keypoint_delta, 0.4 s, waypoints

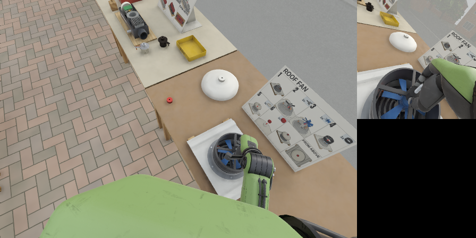R 246 706 219, -8 100 4, 41 0 91, 14, tips 16 26 124, 16 66 125, 6 45 63, -10 43 56. Base. Camera 867, 0 89 46, 100 0 0

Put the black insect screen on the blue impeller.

R500504500506500512494500488t501520494i502481493m500500500r500500500 B500500501
